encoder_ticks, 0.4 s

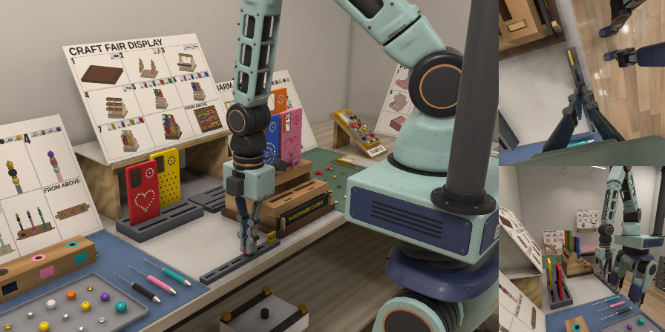R joints -27 42 -5 131 24 8 90, 352 130 38, 0 0 -100, -100 0 0, 3. Torso joints 440. Base. Camera -320 854 575, 64 -69 -34, -73 -68 0
1738,2522,1987,3534,2319,2143,3067,3,440,0,0,2048

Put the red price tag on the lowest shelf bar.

1724,2473,1959,3550,2310,2180,3066,0,440,0,0,2048
